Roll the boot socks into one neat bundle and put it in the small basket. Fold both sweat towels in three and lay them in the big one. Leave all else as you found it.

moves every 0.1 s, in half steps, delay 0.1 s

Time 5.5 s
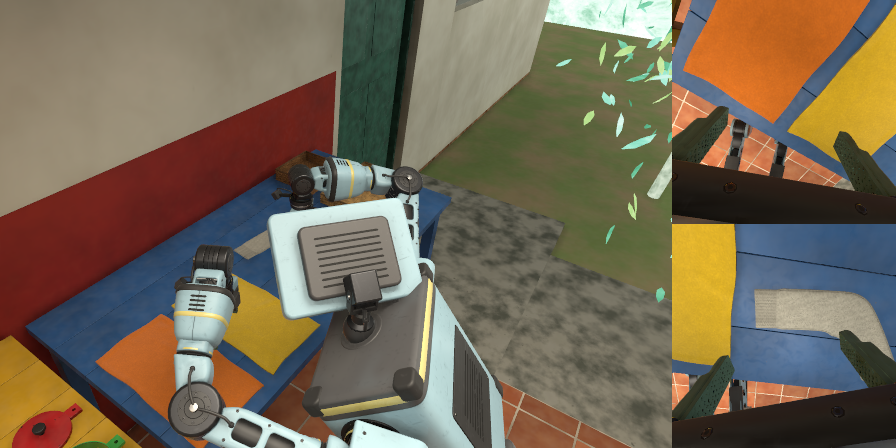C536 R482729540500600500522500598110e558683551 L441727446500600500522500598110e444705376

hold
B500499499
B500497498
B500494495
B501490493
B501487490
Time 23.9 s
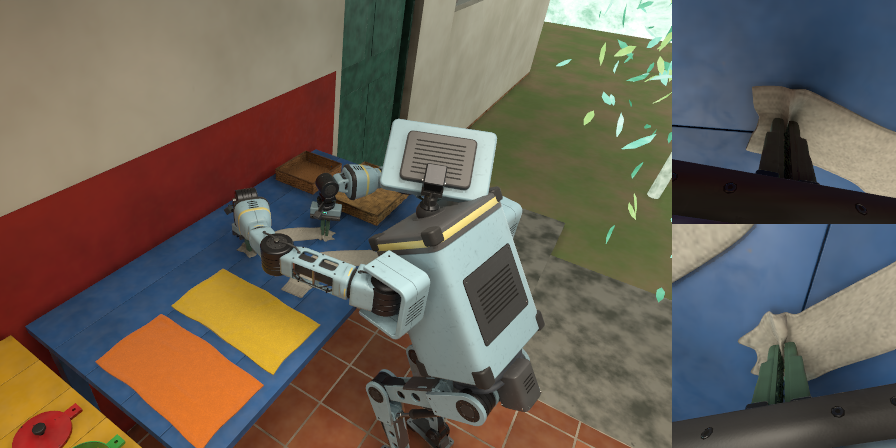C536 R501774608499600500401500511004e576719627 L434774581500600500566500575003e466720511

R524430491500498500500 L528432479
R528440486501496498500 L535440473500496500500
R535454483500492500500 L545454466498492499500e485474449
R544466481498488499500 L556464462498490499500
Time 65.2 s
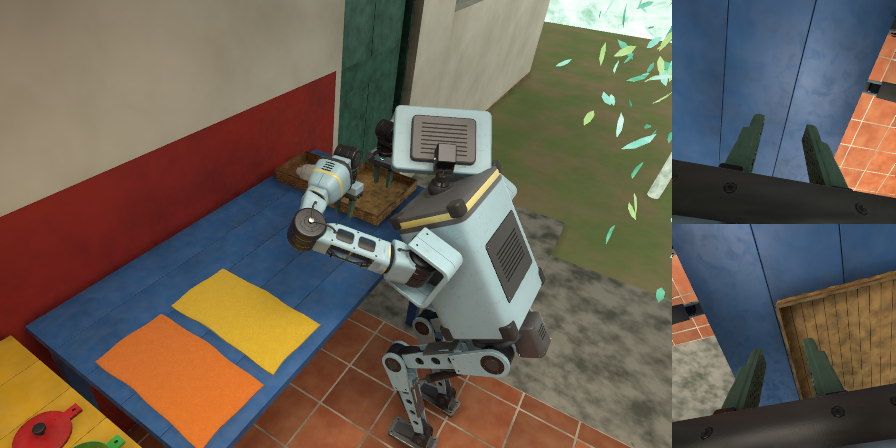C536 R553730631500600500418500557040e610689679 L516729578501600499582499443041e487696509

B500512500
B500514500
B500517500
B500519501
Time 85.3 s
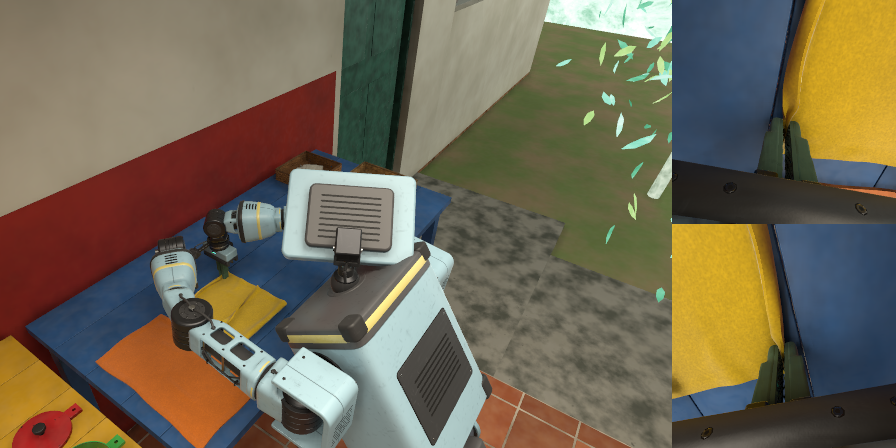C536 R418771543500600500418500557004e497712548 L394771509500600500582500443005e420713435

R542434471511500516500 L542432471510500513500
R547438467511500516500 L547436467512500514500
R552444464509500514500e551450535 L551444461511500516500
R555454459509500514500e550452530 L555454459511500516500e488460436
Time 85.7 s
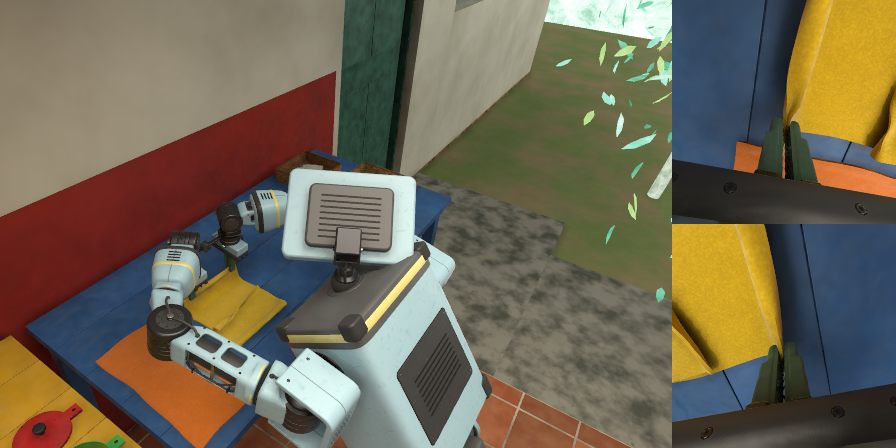C536 R427757537489599508419486557004e508701558 L403757503489599508581514443005e415705420

R559464457511500516500e546458525 L561462458511500516500e491464441
R561476455511500516500e542468521 L562476457511500516500e494472448
R561488455511500516500e535474516 L562488457509500514500e496480452
R561500458509500514500e530480513 L562502457509500514500e497486460
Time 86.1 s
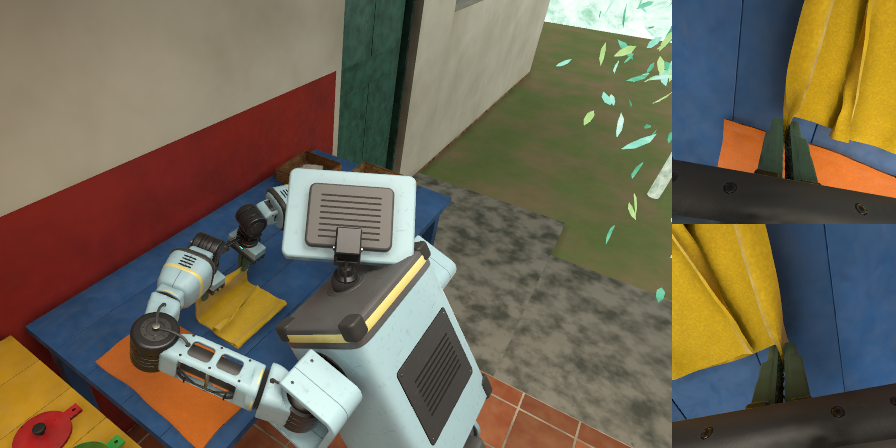C536 R440751527477596516421472555004e517694562 L416751494477596516579528445005e413698408

R561510461509500514500 L562512457511500516500
R560522460511500516500 L558524459511500516500
R555534459511500516500 L556532462511500516490
R550544463512500514500 L551542465511500516500
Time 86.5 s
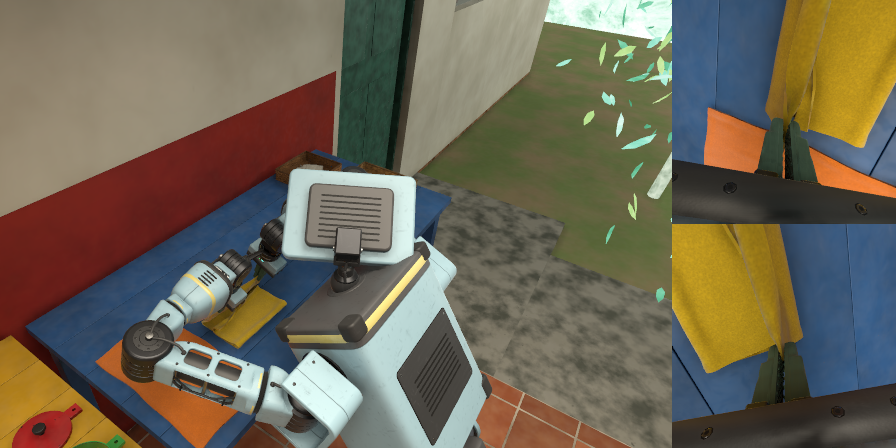C536 R453754518466591524426458552004e521692564 L429754485466591524574541448005e413698403

R544550468512500514500 L544548471509500514500
R538556473511500516500e472514487 L539554474509500514500e499520522
R532560477511500516516e465520484 L535560476511500516516e498524529
R522544484507500510500e471518486 L525542484509500512500
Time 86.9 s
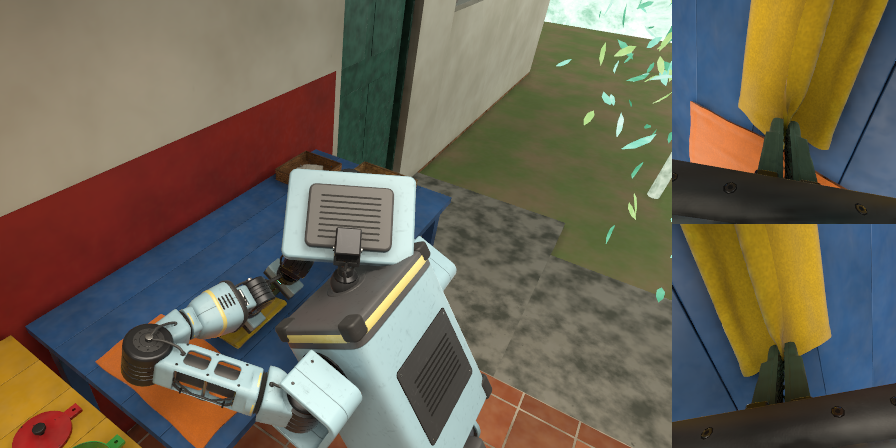C536 R462765512456584531431446548004e515695561 L439765478456585531569553451004e412702407

L510518493
R502502501
hold
hold
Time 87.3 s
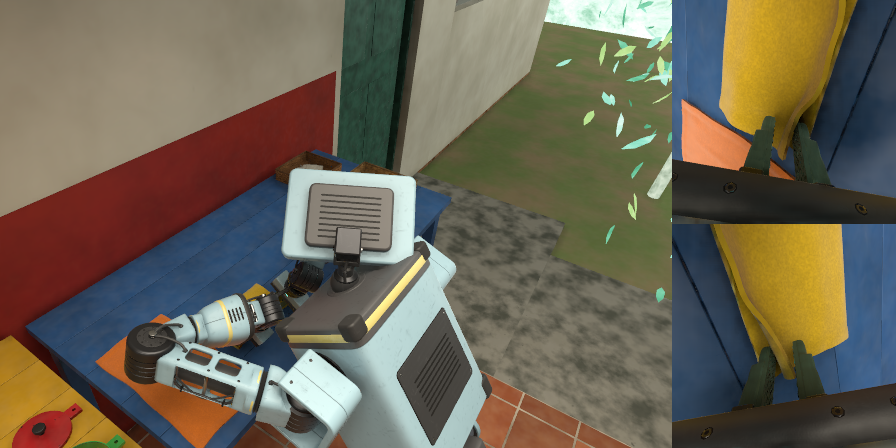C536 R464769510453582533433443547020e513696560 L441769477453582533567557453020e412704408

hold
R514486491495500494503 L514484488495500494505
R529468484490500487506 L527468478490500487506
R533452489488500483500 L524452475488500483500
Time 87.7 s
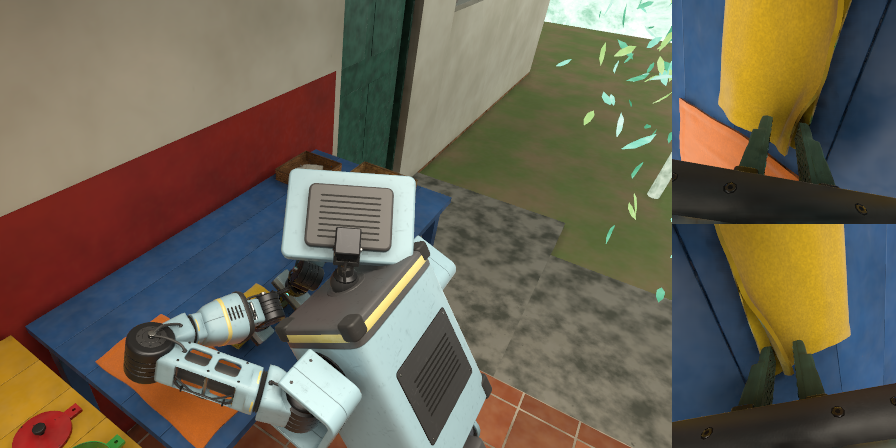C536 R467766509457585530430447549026e516694561 L444765474457585530570552451026e412701407

R529444502487500478505 L514444478484500478504
R520430513483500472500 L500432480482498474500
R514420521478498469505 L491422478480498470505
R513412530477498468500 L486414479479498467500
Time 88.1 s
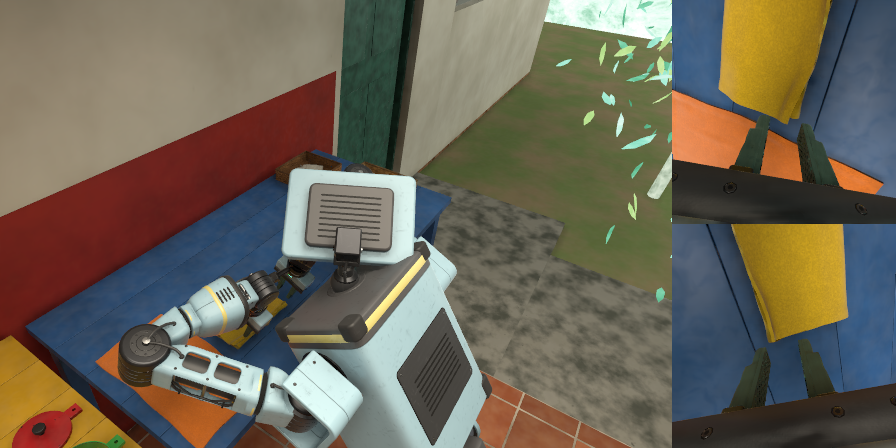C536 R472751511474595518422468554036e527689566 L444751470474595518578532446035e413695398

R511410536478498469504e545482513 L482410481478498466505e510472470
R513408537479498467500 L477410480477498468500
R513414532478498469500 L479416482478498469500
R508448519487500480500 L487448488487500480500
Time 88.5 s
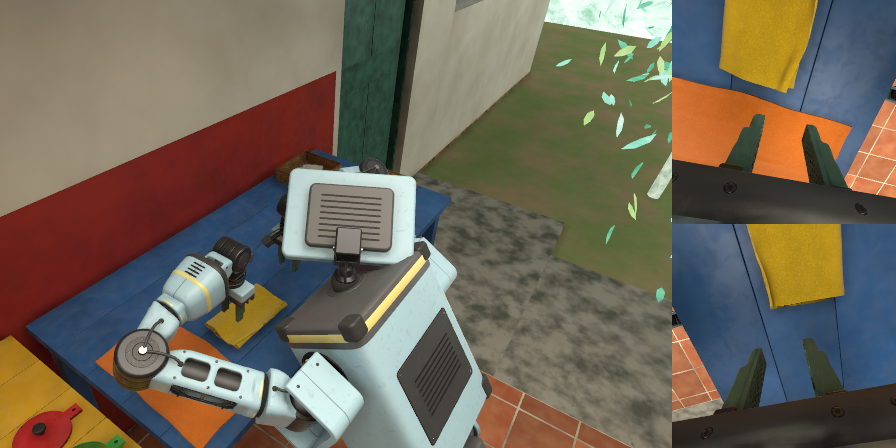C536 R475731518497600502417496555040e534686568 L440732465497600502583504444040e415690393

R502484507496500492500 L496482495495500494500
R500500500
L500502500
hold
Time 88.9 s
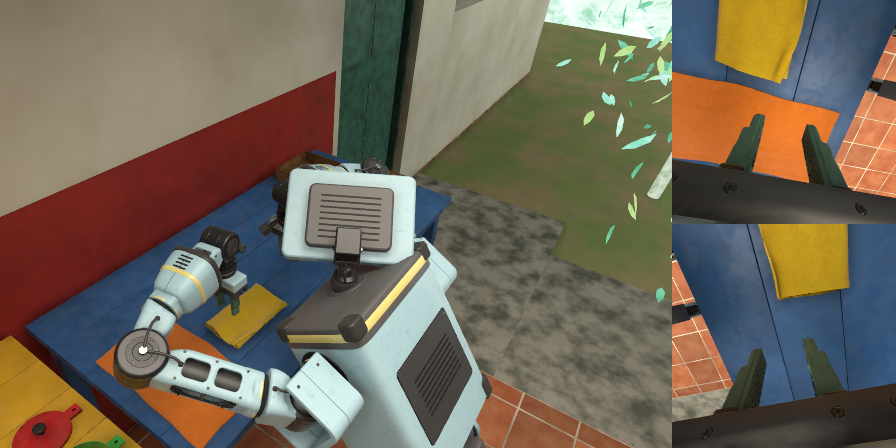C536 R475729519500600500417500555040e534686568 L440729465500600500583500444040e415690393

hold
L499502502
R500502500
hold
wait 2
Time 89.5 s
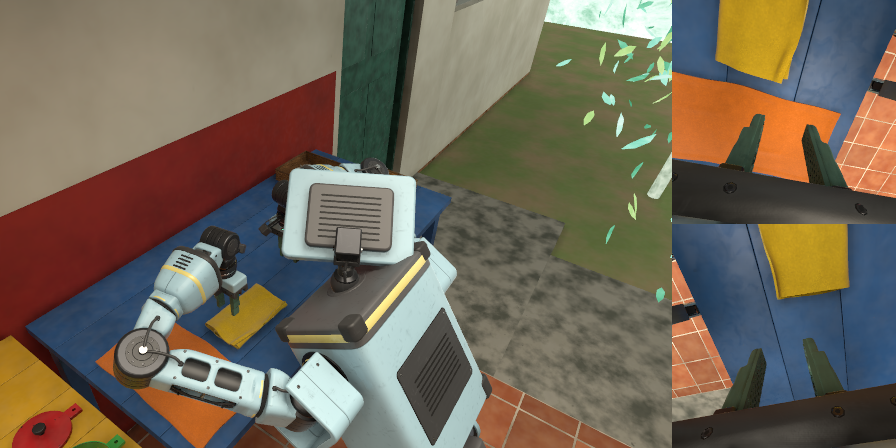C536 R475729519500600500417500555040e534686568 L439730465500600500583500444040e415690394

R487538490502502501500 L501538516
R474578478e468522496 L504576531e491526528
R469594474500502500500e459528495 L507592540500502500500e493532540
R471590476e459532495 L511588543502504501500e493534542
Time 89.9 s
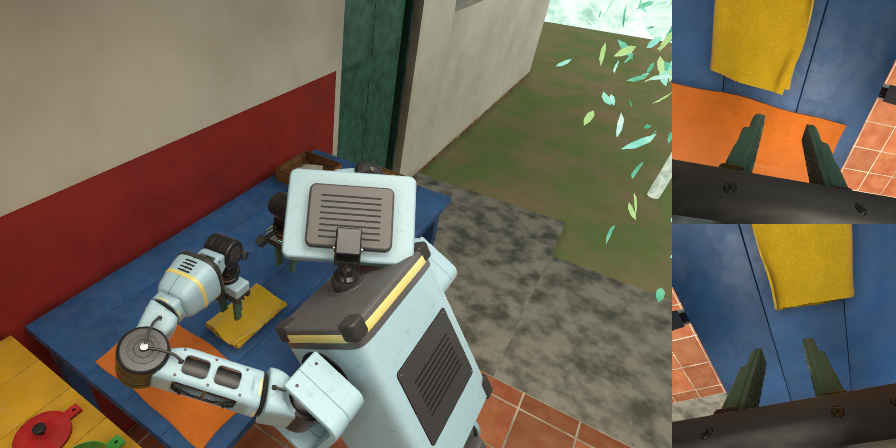C536 R471743516500600501417499556040e528690567 L440743470500600500583500444040e413695399

R471590476500502503500e456536492 L513588542e495538544
R470586477e458534489 L511584538503502502500
R480554487e473524492 L505554524
hold
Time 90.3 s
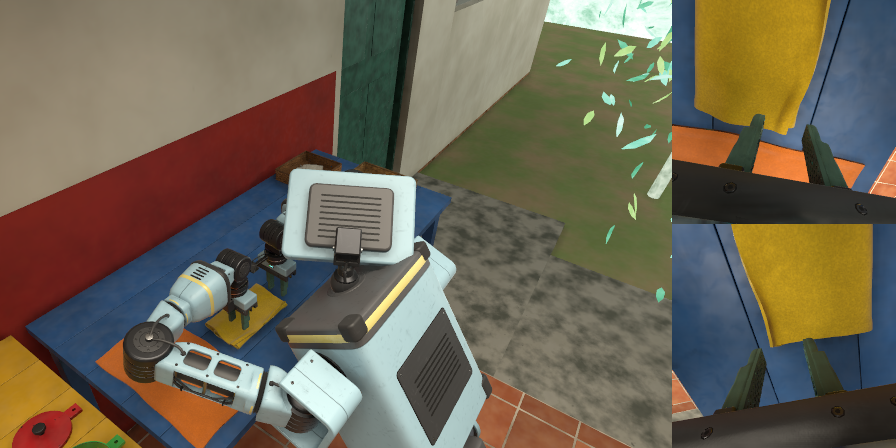C536 R465759511499600501418499557040e520697565 L442759478499600501582501442040e412702407

hold
R501498498
L499500502
hold
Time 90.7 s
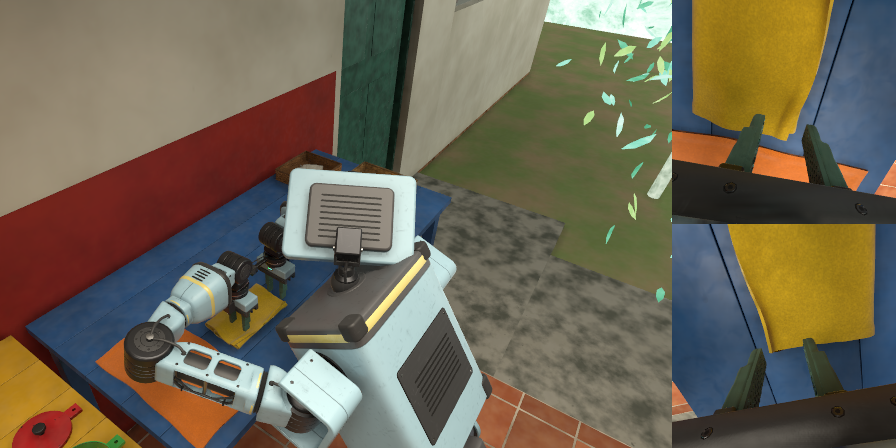C536 R465759511499600501418498557040e520697565 L442759478499600501582502443040e412702407

hold
R500498500
hold
hold
hold
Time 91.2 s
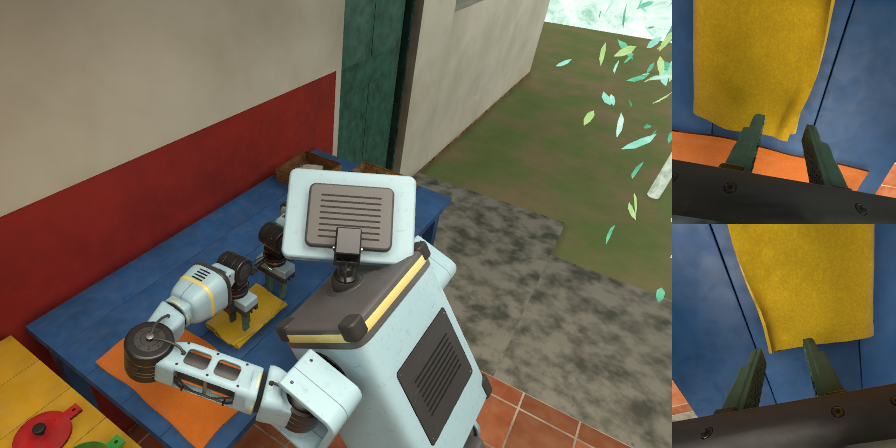C536 R465759511499600501418498557040e520697565 L442759478499600501582502443040e412702407

R502524497498500496500 L502524497497500498500
R504548495495500494500 L505548496493500492500
R505560494494500491500 L505558496493500490500
R505554494496500492485 L505552496494500491485
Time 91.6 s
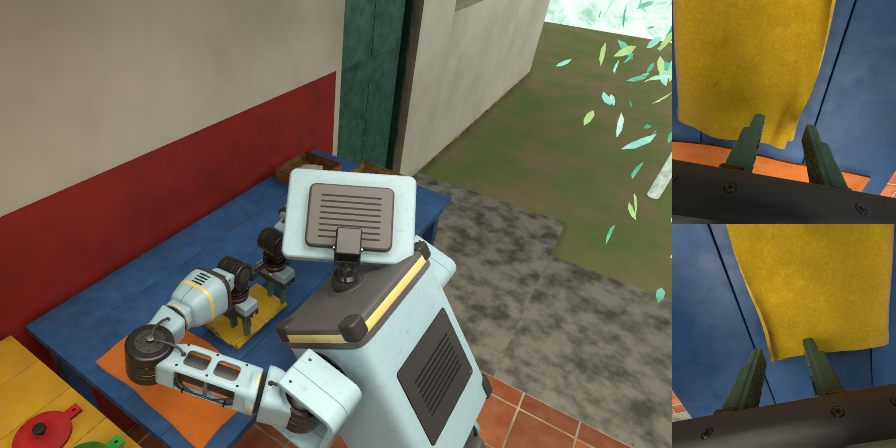C536 R466767510503600498418503557040e518702566 L443767478503600498582496443040e411707408

R500534497496500495500 L498532499
R493512502498500499474 L492512504500500500471
R490500507 L490502507
R492500507 L490500507
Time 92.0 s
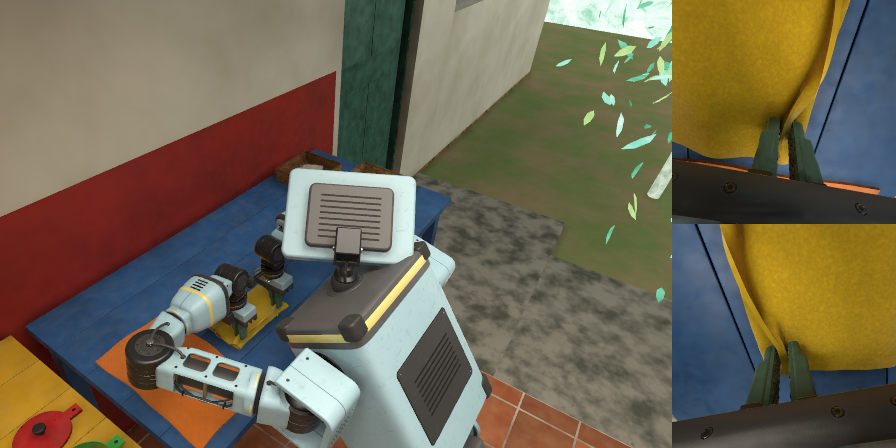C536 R465771511505600497418506557010e517705566 L442771478505600497582494443010e411710409

R495500504
hold
hold
R500502500500500500495 L500500500500500500495
R499502502500500500495 L500500500500500500495
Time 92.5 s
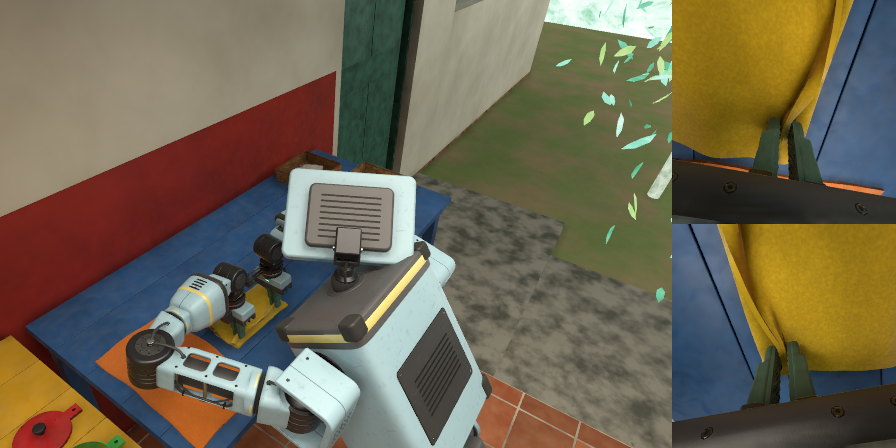C536 R464771511505600497418506557010e517705565 L441771479505600497582494443010e411710409

L500500500500500500495
hold
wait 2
R500500500500500500490 L500500500500500500490
hold
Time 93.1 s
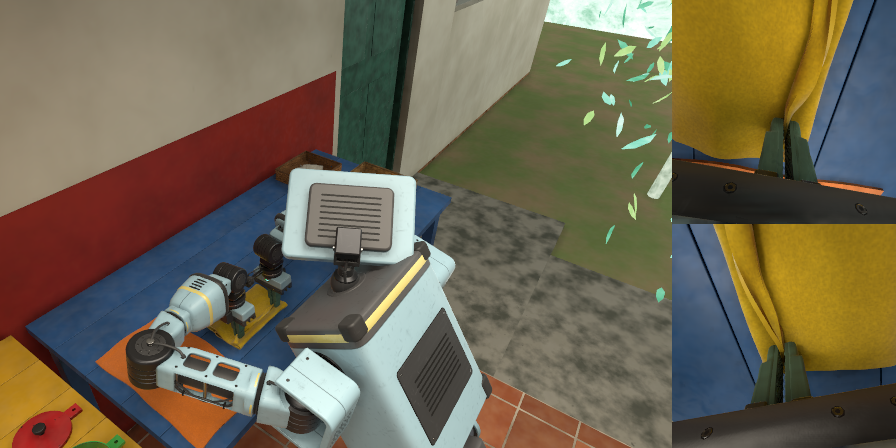C536 R464771511505600497418506557005e517705566 L441771479505600497582494443004e411710409

hold
hold
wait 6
R488472509e502480497 L488474509
R476446519502500501500 L474448518
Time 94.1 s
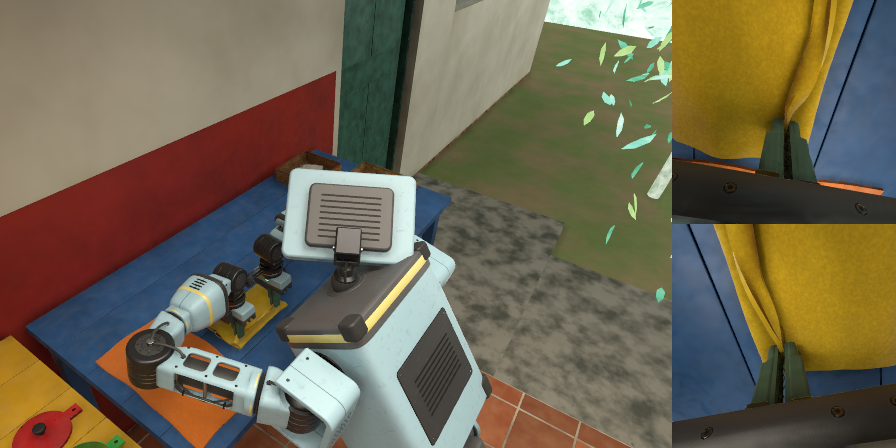C536 R463769512505600497418506557004e517704565 L440769479505600497582494443004e411709409

R465436527 L462436524500500503500
R460442530502500501500 L458442526502500504500e509468512
R452448534502500504500 L453448533e510472517
R447456535 L448456536502500504500e509482522
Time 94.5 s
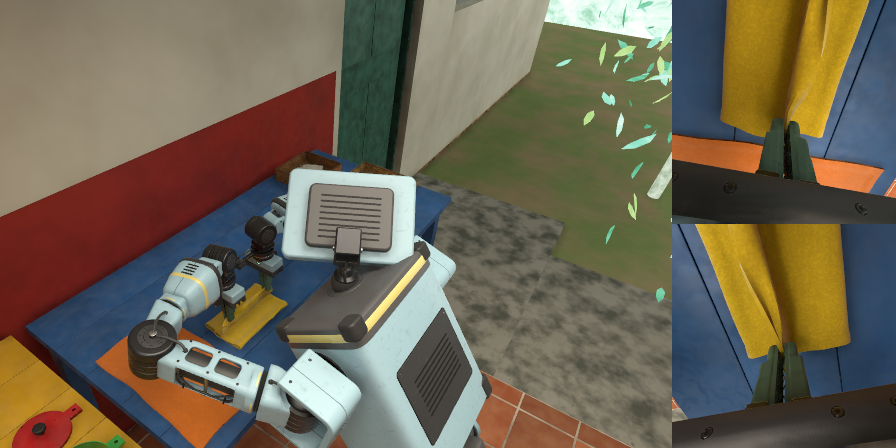C536 R455757518503600498418504557004e516699563 L432756485504600498582496443004e413703411

R443466537 L446466539e510488527
R440478540503500502500 L442476541e510494530
R439492542 L438488543503500502500e511496533
R438500543502500504500 L435496544
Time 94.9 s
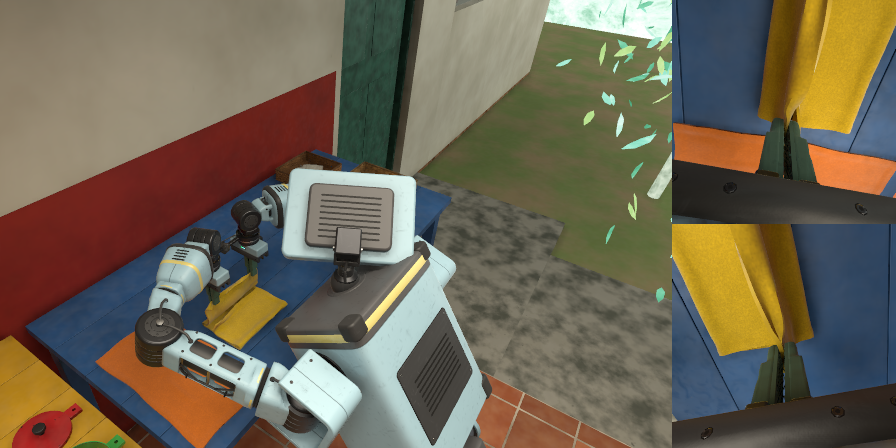C536 R442751527502600499418502557004e511698559 L419751494502600499582497443004e415701418

R438512543502500504500 L436512542502500504500
R439522542 L438526543502500504500
R442534541503500502500e468522473 L441536543504500505500
R445542541504500505500e469522474 L443542540
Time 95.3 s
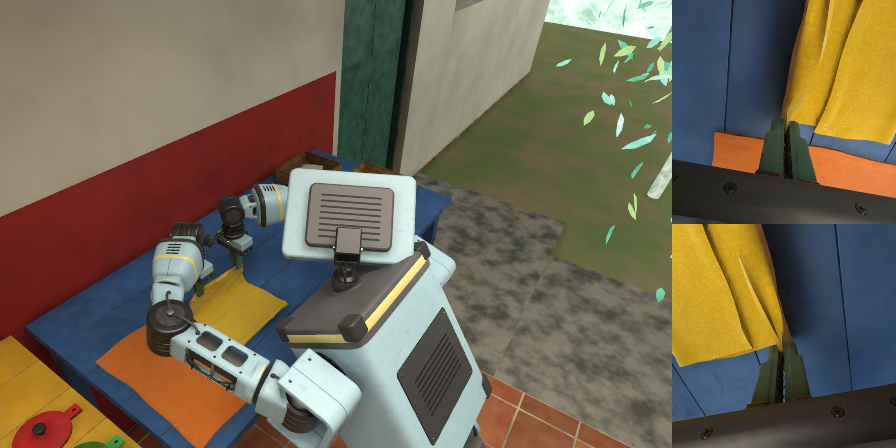C536 R429755536500600500418500557004e504702554 L406755503501600500582500443004e418705427

R451550536 L448550533502500504500
R458560533502500504500 L453560530502500504500
R461564529 L460566527502500504500
R468562523503500502522 L466568522502500504522
